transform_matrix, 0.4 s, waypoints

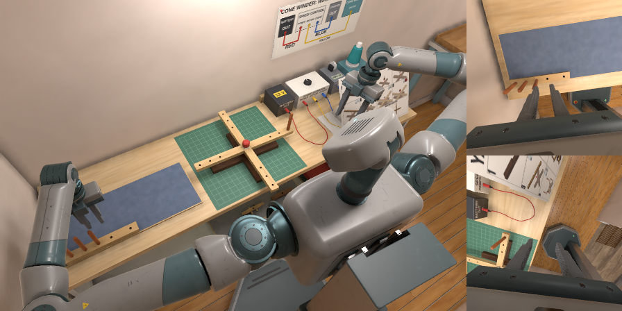R 407 -349 250, -3 14 -99, -97 -25 0, 60. L 418 602 163, 0 -1 -100, 9 -100 1, 29. Base. Camera -155 410 1101, 54 -27 -80, -42 -90 3
right matrix: 0.253 -0.967 -0.033 0.407 -0.957 -0.255 0.138 -0.349 -0.142 -0.003 -0.990 0.250; gripper: 0.060
left matrix: 0.996 0.087 -0.002 0.418 0.087 -0.996 -0.014 0.602 -0.003 0.014 -1.000 0.163; gripper: 0.029
base: 0.000 0.000 0.000

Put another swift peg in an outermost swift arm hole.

right matrix: 0.253 -0.967 -0.033 0.407 -0.957 -0.255 0.139 -0.350 -0.142 -0.003 -0.990 0.250
left matrix: 0.996 0.087 0.000 0.412 0.087 -0.996 -0.004 0.633 0.000 0.004 -1.000 0.150
